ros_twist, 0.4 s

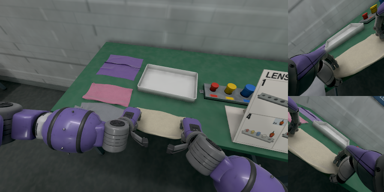R 400 -97 21, 16 0 -99, 99 0 16, 36, tips 15 19 124, 24 71 126, 7 68 126, -10 40 66. L 403 109 21, 16 0 -99, -99 -1 -16, 36, tips 15 -20 124, 24 -71 125, 6 -71 125, -10 -40 66. Base. Head 12 50. Camera 139 16 541, 63 13 -77, 21 -98 0

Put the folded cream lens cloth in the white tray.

right_twist: {linear: {x: 0.000, y: 0.001, z: -0.001}, angular: {x: 0.01, y: 0.01, z: 0.00}}
right_gripper: {position: 0.020}
right_thumb: {thumb_x: 0.000, thumb_y: 0.015, thumb_z: 0.000}
right_index: {index_x: 0.000, index_y: -0.019, index_z: 0.000}
right_middle: {middle_x: 0.000, middle_y: -0.018, middle_z: 0.000}
right_ring: {ring_x: 0.000, ring_y: 0.000, ring_z: 0.000}
left_twist: {linear: {x: 0.000, y: 0.000, z: 0.000}, angular: {x: 0.00, y: 0.01, z: 0.00}}
left_gripper: {position: 0.022}
left_thumb: {thumb_x: 0.000, thumb_y: -0.014, thumb_z: 0.000}
left_index: {index_x: 0.000, index_y: 0.015, index_z: 0.000}
left_middle: {middle_x: 0.000, middle_y: 0.015, middle_z: 0.000}
left_ring: {ring_x: 0.000, ring_y: 0.000, ring_z: 0.000}
cmd_vel: {linear: {x: 0.000, y: 0.000}, angular: {z: 0.000}}
head: {pan: 0.00, tilt: 0.00}
